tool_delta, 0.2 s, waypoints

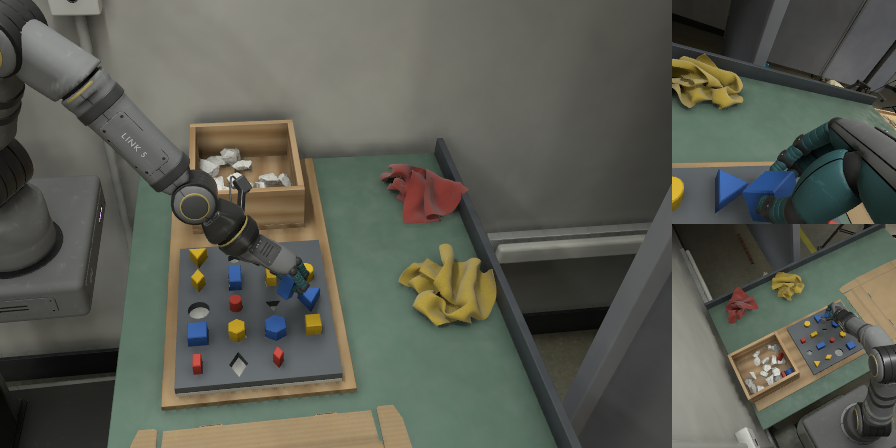R -37 778 720, 19 94 28, 86 -2 -52, 19, tips 13 23 104, 18 55 105, 3 56 105. Base. Camera 897, 3 67 74, 100 -5 0

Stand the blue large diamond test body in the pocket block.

R462499489496523499485t501512496i500492498m500495498
